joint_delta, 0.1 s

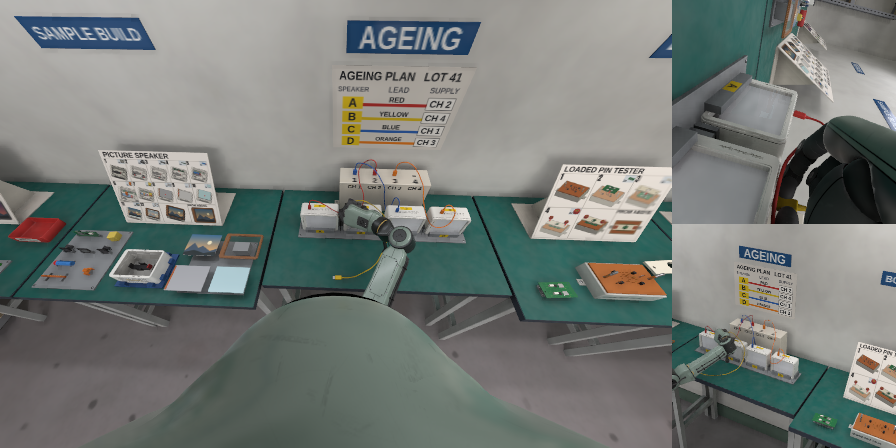R joints 29 7 101 70 -74 -137, 660 -77 908, 93 2 -37, 2 99 12, 0, tips 20 44 128, 27 68 132, 8 54 76, -14 51 67. Torso joints 605. Base. Camera 100 -1 1575, 58 -1 -81, -2 -100 0

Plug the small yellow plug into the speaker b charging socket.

R502503490504499501501t504510496i500487493m500500500r500499501 B500500500
